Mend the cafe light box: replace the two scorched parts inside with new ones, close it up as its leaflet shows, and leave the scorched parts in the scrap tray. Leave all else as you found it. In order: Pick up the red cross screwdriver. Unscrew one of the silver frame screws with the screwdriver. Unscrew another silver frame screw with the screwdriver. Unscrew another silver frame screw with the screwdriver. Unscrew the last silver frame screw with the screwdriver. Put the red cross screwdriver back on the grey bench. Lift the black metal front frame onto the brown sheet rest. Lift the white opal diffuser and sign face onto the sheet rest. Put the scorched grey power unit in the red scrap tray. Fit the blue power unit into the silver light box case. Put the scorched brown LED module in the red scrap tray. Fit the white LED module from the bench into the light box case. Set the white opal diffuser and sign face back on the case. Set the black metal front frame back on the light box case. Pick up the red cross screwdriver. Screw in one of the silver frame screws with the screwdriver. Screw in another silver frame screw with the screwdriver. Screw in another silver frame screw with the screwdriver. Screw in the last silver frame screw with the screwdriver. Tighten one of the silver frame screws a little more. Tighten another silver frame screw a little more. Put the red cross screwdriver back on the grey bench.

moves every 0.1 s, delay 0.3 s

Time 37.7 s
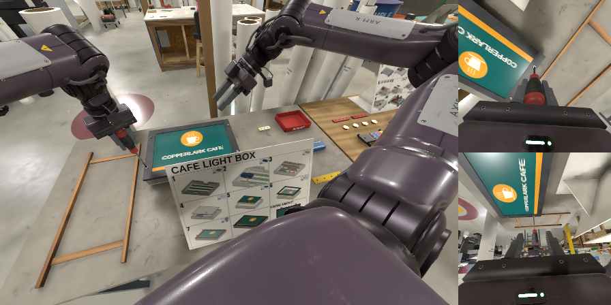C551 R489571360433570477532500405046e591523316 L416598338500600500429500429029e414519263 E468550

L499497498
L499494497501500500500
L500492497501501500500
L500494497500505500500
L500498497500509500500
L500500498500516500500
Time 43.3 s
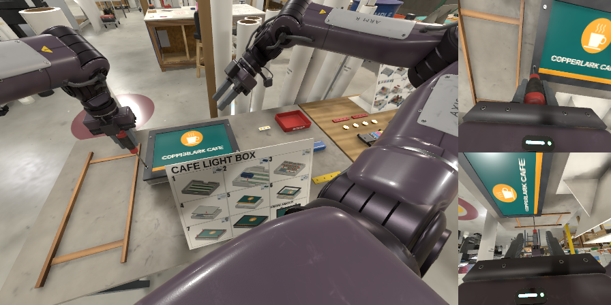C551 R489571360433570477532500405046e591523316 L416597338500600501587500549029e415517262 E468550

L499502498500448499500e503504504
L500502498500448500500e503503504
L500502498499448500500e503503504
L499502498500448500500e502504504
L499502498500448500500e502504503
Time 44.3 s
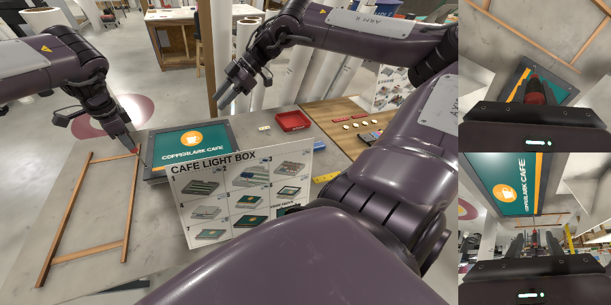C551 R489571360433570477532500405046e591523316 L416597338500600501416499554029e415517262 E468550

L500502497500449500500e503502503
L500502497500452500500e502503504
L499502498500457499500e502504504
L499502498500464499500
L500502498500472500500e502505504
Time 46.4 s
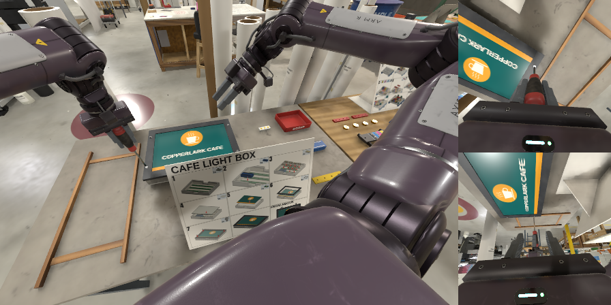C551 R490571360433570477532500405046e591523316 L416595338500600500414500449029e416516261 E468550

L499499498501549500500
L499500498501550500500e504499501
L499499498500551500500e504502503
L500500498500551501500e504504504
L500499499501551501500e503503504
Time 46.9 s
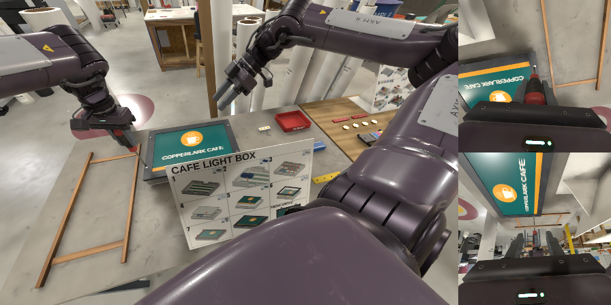C551 R490571360433570477532500405046e591523316 L416595338500600501405500532029e418512260 E468550

L500499498500551500500e503502504
L500498498500551500500e503502504
L500499498500551500500e503503504
L500500498500552500500e503504504
L501500498500552500500e503502503
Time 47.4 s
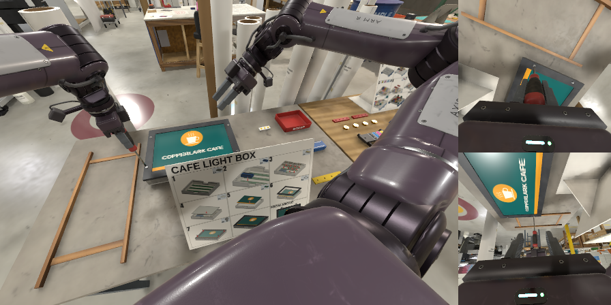C551 R490571360433570477532500405046e591523316 L416595338500600500464500593029e419512260 E468550

L501500498501551500500e502502503
L500499498501551500500e502502502
L500499497500551500500e503503503
L500498497500551500500e503503504
L500499497500552500500e502502503
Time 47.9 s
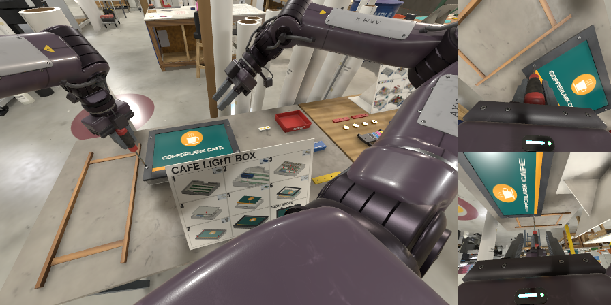C551 R490571360433570477532500405046e591523316 L416595338500600500558499582029e419512260 E468550

L500500497500552500500e502503503
L500500498500551500500e502502503
L500500498500547500500e502502503
L500499497500542500500e501503503
L500499497500535500500
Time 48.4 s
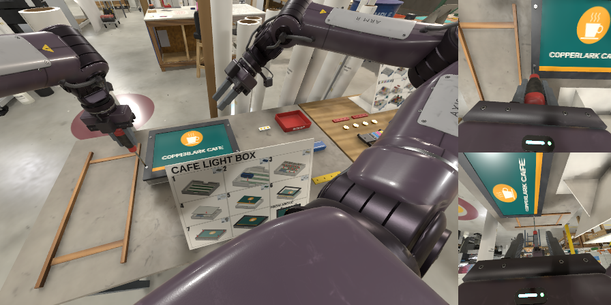C551 R490571360433570477532500405046e591523316 L416596338500600500599500488029e419512260 E468550

L500499498500527500500e503502502
L500499498500519500500
L500499498500513500500e501505503
hold
L499500497500502500500
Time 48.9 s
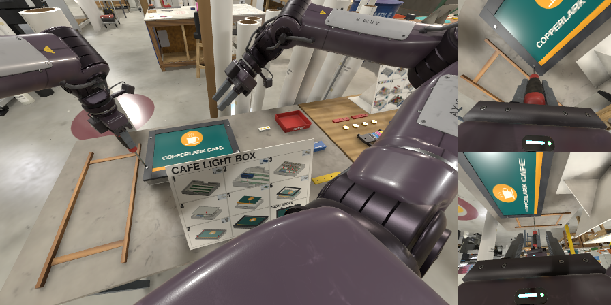C551 R490572360433570477532500405046e591523316 L416596338500600500577500436029e419512260 E468550

hold
L500499498
hold
L500501498
L500503498
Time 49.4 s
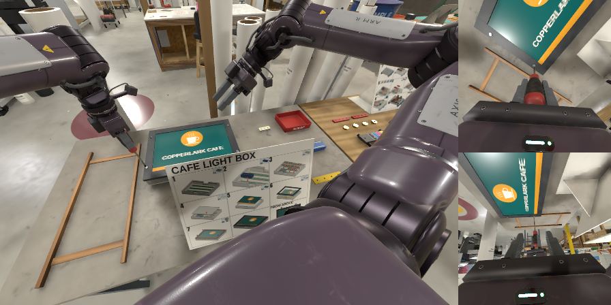C551 R490572360433570477532500405046e591523316 L416596338500600500570500429029e418512260 E468550

L500504498
L499504498
L499503498
L499502497500499500500
L500502497500495500500
L500502498500491500500
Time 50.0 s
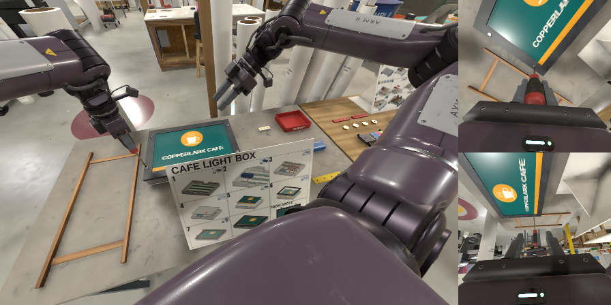C551 R490572360433570477532500405046e591523316 L416598338500600500570500429029e418513260 E468550

L500502498500484499500
L500502498500476499500
L500502498500468500500
L500502498500461500500
L500502498500454499500e499510505
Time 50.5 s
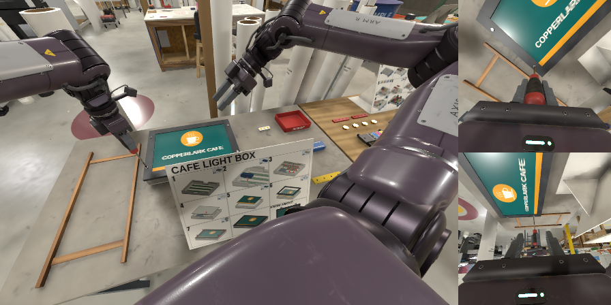C551 R489572360433570477532500405046e591523316 L416598338500600500583500444029e416515261 E468550

L499502498500450499500e501506504
L500502498500448499500e503503504
L500501498500448500500e504503504
L500501498500448500500e504503504
L500501498500448500500e503502503
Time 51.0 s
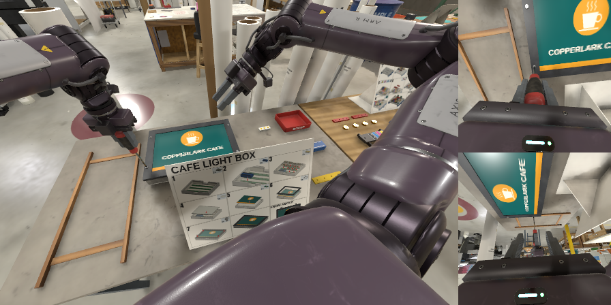C551 R489571360433570477532500405046e591523316 L416597338500600500595499531029e415517262 E468550

L500501498500448500500e502503504
L500501498500448499500e502504504
L499501498500448499500e503503503
L500501498500448500500e503502503
L500501498500448500500e502503503
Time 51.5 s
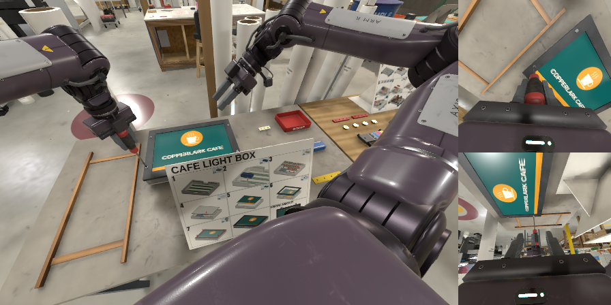C551 R489571360433570477532500405046e591523316 L416597338500600501527499596029e415517262 E468550

L499501498500448500500e502504503
L499501497500448499500e502503502
L499501497500448500500e502502502
L499501497500448500500e502503503
L499501498500448500500e502503504
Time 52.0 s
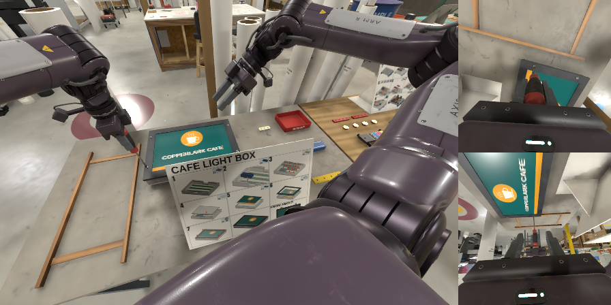C551 R489571360433570477532500405046e591523316 L415597338500600501435500576029e415517262 E468550

L500501498500448500500e503503503
L500501498500449500500e503502503
L500500498500453500500e501503503
L499500497500458500500e501504503
L499501497500465499500e501503502
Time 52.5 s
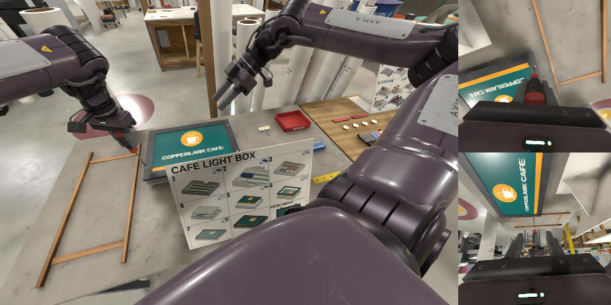C551 R489571360433570477532500405046e591523316 L416597338500600500400500497029e415517262 E468550

L500501497500472500500
L500501497500481500500
L500501497500488500500
L499501498500494500500
L499501498500498500500
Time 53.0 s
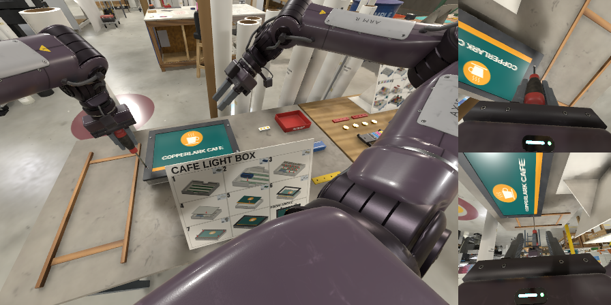C551 R489572360433570477532500405046e591523316 L416597338500600500424500435029e414518262 E468550

hold
hold
L500499498
L500496498
L500493498
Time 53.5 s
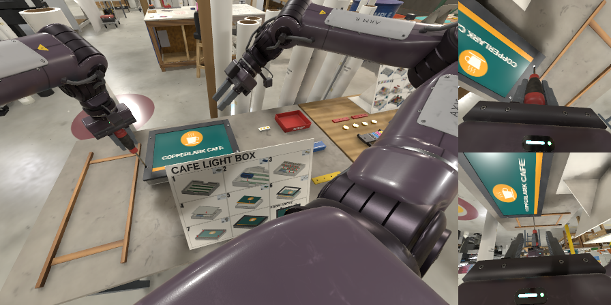C551 R489572360433570477532500405046e591523316 L416597338500600500430500429029e414519262 E468550

L500492497500501500500
L500495497500504500500
L500498498500509500500
L499499498500517500500
L499499498500524500500
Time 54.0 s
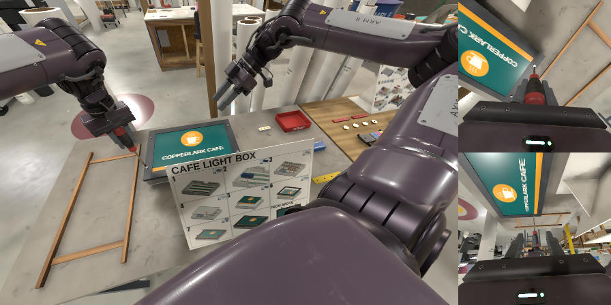C551 R490572360433570477532500405046e591523316 L416595338500600500426500433029e415518262 E468550

L500499498500532500500e508494500
L500499498500538500500
L501499498500545500500
L500499498501549500500
L500499498501551500500e505498501
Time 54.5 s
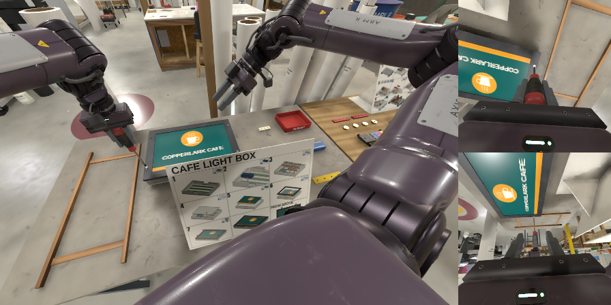C551 R490572360433570477532500405046e592523316 L416595338500600500403500476029e417514261 E468550

L499499498500551500500
L500500498500551500500e504503504
L500499498500551501500e501504504
L500500498500551500500e502504504
L500500498500552500500e503503504
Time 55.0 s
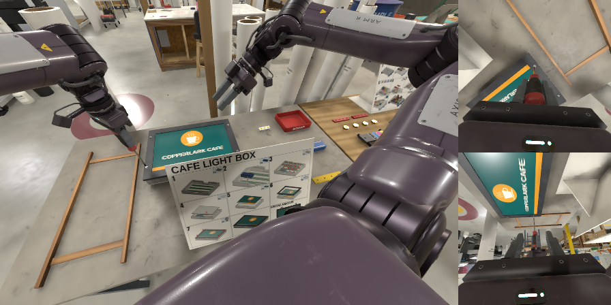C551 R490571360433570477532500405046e591523316 L416595338500600500425500566029e419512260 E468550

L500500498500552500500e502503503
L501499498501551500500e502503503
L500500498501551500500e503502503
L500499498500551500500e503502503
L500499498500551500500e503502504
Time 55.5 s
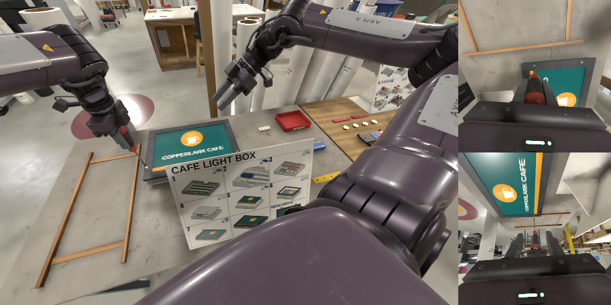C551 R490571360433570477532500405046e591523316 L416595338500600500513500599029e419512260 E468550

L500500498500552500500e502503503
L500499497500552500500e502503503
L500499497501551500500e502502502
L500499497501551500500e501503502
L500499497500551500500e502502503
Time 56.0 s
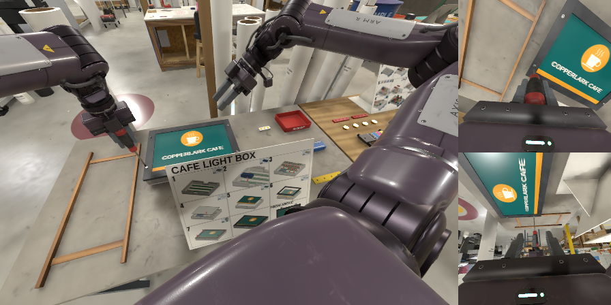C551 R490572360433570477532500405046e591523316 L416595338500600500590500545029e419512260 E468550

L500499497500547500500e503502504
L500499498500542500500e502504504
L500499498500535500500
L500499498500528500500e503501503
L500500497500519500500
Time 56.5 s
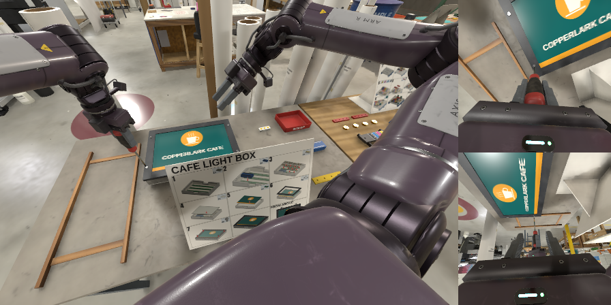C551 R490571360433570477532500405046e591523316 L416595338500600500587500451029e418512260 E468550

L499499498500512500500
L499499498500506500500
L500499498501502500500e500505503
L500499498
hold
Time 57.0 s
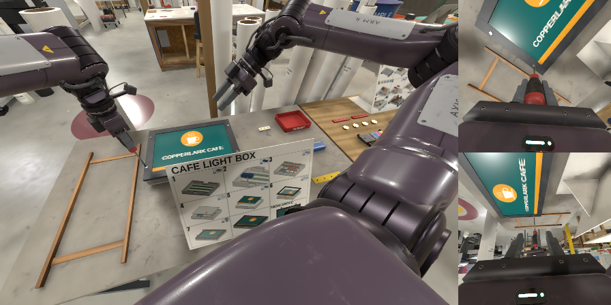C551 R490572360433570477532500405046e591523316 L416595338500600500571500430029e419511260 E468550

hold
L500501498
L500503498
L500504497
L500504497
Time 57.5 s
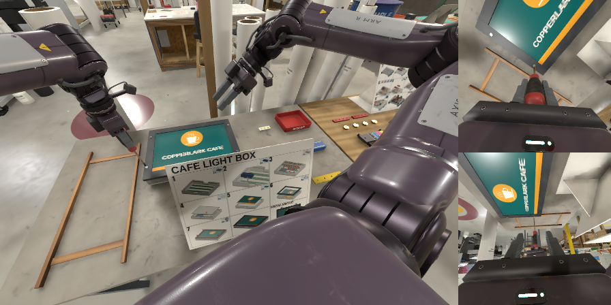C551 R490571360433570477532500405046e591523316 L416595338500600500571500429029e418512260 E468550

L499504498
L499503498
L500502498499496500500
L500501498499490500500
L500501497500483500500
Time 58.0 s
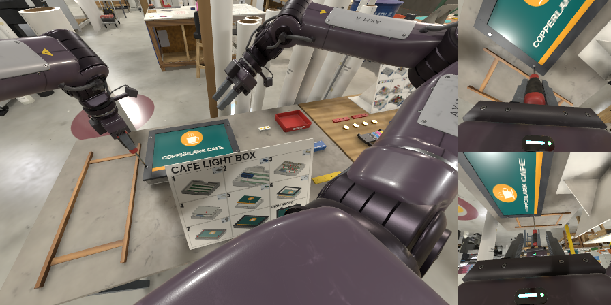C551 R490571360433570477532500405046e591523316 L416597338500600501571500429029e417513260 E468550

L500501497500476500500
L499501498500468499500
L499501498500461499500
L500501498500455500500e500508506
L500501498499450500500e503504505
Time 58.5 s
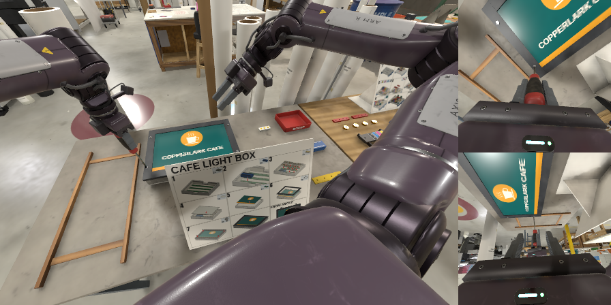C551 R489571360433570477532500405046e591523316 L416597338500600500592500460029e416515261 E468550

L500501498500448500500e504504505
L500501498500448500500e503505504
L499501498500448500500e504504504
L499501498500448500500e504502504
L499501498500448500500e503503504
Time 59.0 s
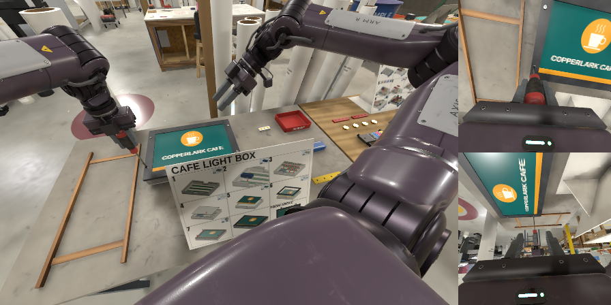C551 R489571360433570477532500405046e591523316 L416597338500600500582500558029e415517262 E468550

L499502498500448500500e503504504
L499501498500449500500e503503503
L500501498500449500500e503502503
L500501498500448500500e503503504
L499501498500448500500e502503504
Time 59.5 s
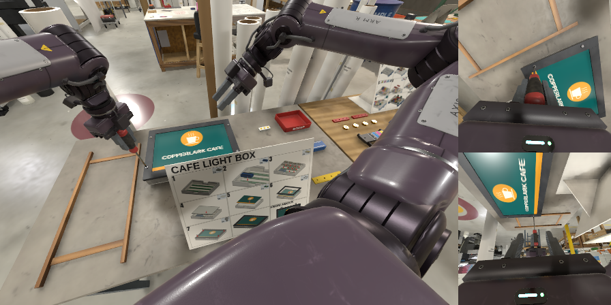C551 R489571360433570477532500405046e591523316 L415597338500600501507499600029e415517262 E468550

L499501498500448500500e502503503
L499501497500448500500e502502502
L499501497500449500500e502503502
L499501497500449500500e502503503
L499501497500449500500e502502503
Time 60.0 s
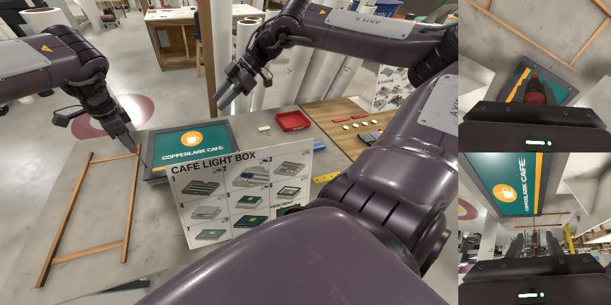C551 R489571360433570477532500405046e591523316 L415597338500600501415500553029e415517262 E468550

L500501497500449500500e503502503
L500501497500452500500e503503503
L500501497500457500500e503502503
L499501497500465500500
L499501498500473500500
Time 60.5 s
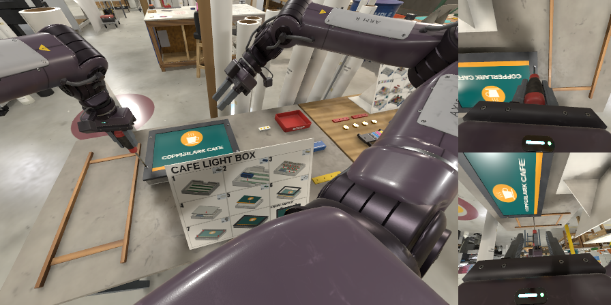C551 R489571360433570477532500405046e591523316 L416597338500600501404500471029e415517261 E468550

L499501498499480500500
L500501498500487500500
L500502497500494500500
hold
hold
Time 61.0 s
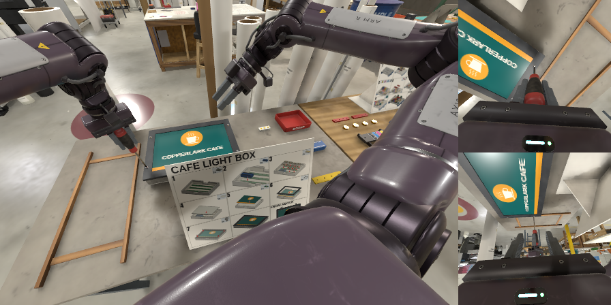C551 R489571360433570477532500405046e591523316 L416597338500600500429500430029e414519262 E468550

hold
L500499498
L500497498
L500494497
L500491497
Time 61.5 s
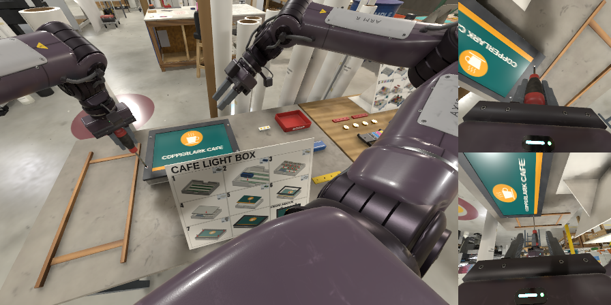C551 R489571360433570477532500405046e591523316 L416597338500600500429500429029e414519262 E468550

L500493497500504500500e506495501
L500498498500510500500
L500500498500517500500
L499500498501524500500
L499499498501532500500
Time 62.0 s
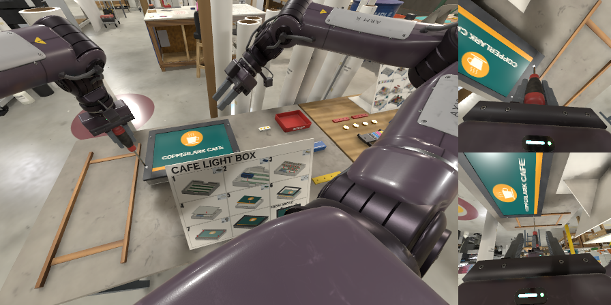C551 R490571360433570477532500405046e591523316 L416595338500600500424500435029e415517262 E468550

L500499498500538500500
L500499498500544500500e512492501
L500499498500549500500
L500499498500551500500e507498502
L500499499501551501500e503503504
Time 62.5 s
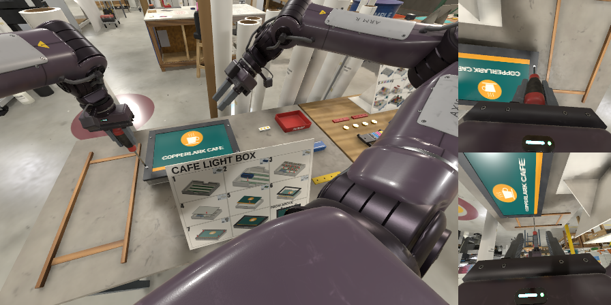C551 R490572360433570477532500405046e592523316 L416595338500600500400500493029e418513260 E468550

L500499499501551500500e502503503
L499499498500551500500e503503504
L500499498500551500500e503503504
L501500498500552501500e503503504
L501500497500552501500e502503503
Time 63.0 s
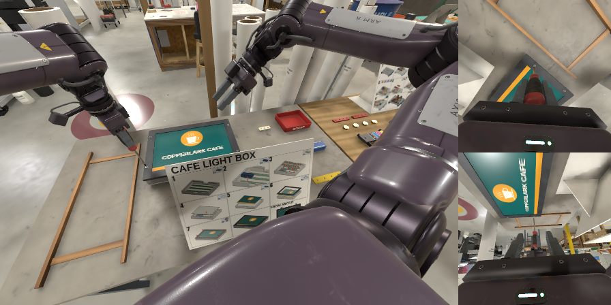C551 R490571360433570477532500405046e591523316 L416595338500600500447500585029e419512260 E468550

L500500497500551500500e501504503
L500499498500551500500
L500499498500552500500e503502503
L500499497500551500500e500504503
L500500497500551500500e501504503
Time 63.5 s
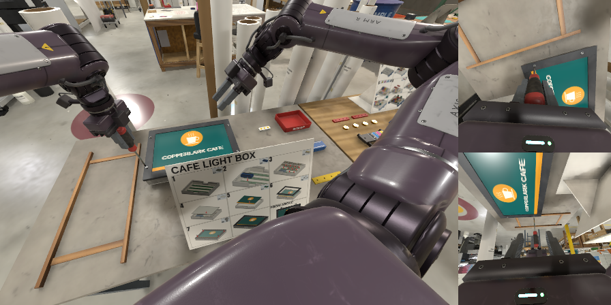C551 R490571360433570477532500405046e591523316 L416595338500600500532500595029e419511260 E468550

L500499498500552500500e502503503
L500499498500552500500e502502503
L500499497500551500500e501503502
L500500497500550500500
L500499498500547499500e503502503
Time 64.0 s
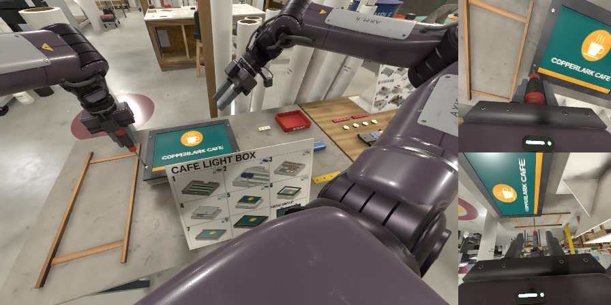C551 R490572360433570477532500405046e591523316 L416595338500600500597500526029e419512260 E468550

L499498498500542500500
L499499498500535500500e502503503
L500499498500528500500
L500500498500519500500e500506504
L500499498500513500500
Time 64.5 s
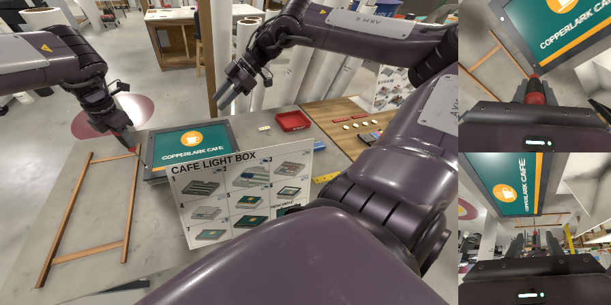C551 R490571360433570477532500405046e591523316 L416595338500600500584500446029e419511260 E468550

hold
L500499498500502500500
hold
hold
L499501497
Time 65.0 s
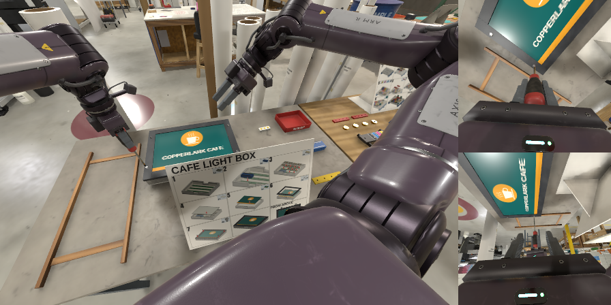C551 R490572360433570477532500405046e591523316 L416595338500600500571500429029e419512260 E468550

L499503497
L500504498
L500504498
L500504498
L500503498500499500500
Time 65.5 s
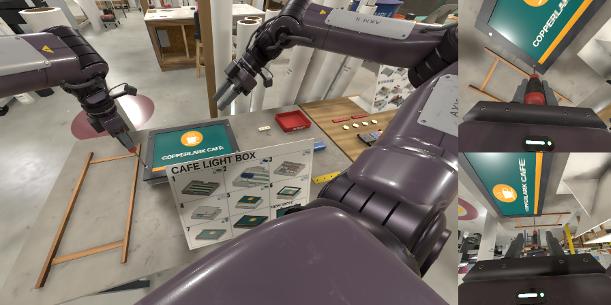C551 R490572360433570477532500405046e592523316 L416596338500600500570500429029e418512260 E468550

L500502497500495500500
L500501497500491500500
L500501497500484499500
L500501498500476499500
L500501498499468499500
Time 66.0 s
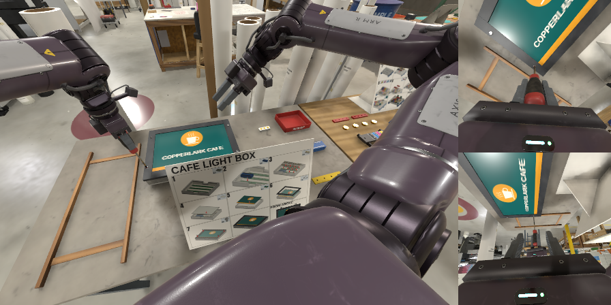C551 R489572360433570477532500405046e591523316 L416597338500600500577501437029e417513260 E468550

L500501498499461500500
L500501498500454500500e500509505
L500501498500450500500e501505503
L500500498500448500500e502504503
L500500498500448499500e503504503
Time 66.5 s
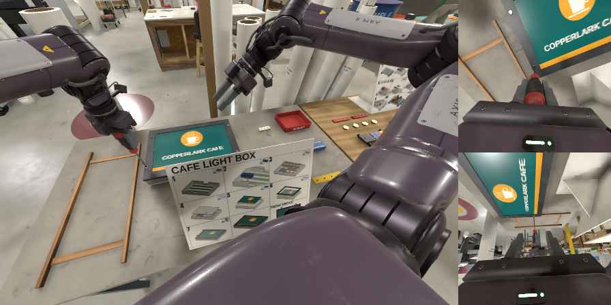C551 R489572360433570477532500405046e591523316 L416597338500600500600500493029e415517261 E468550

L500500498500448499500e503503503
L500500497500449500500e503502503
L500501498500449500500e503503504
L500501498500448499500e503504504
L500500498500448499500e503503504
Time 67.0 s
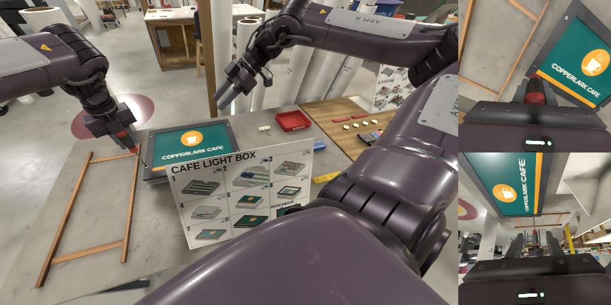C551 R490571360433570477532500405046e591523316 L416597338500600501561500579029e415517261 E468550

L500500498500449500500e503502503
L499500498500449499500e503503504
L499500498500448499500e502504503
L499500497500448500500e502503503
L499500497500449500500e502502503
